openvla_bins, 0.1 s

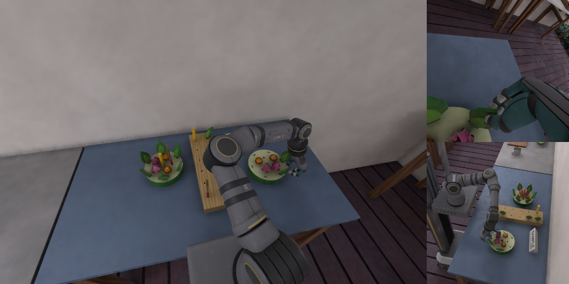R 323 112 769, -22 44 87, 61 76 -22, 9, tips 12 26 105, 18 47 106, 3 48 105. Base. Camera 744, 0 -68 -74

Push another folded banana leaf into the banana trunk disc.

126 120 123 128 126 125 77 128 125 128 128 133 128 128 131 128 128 128 128
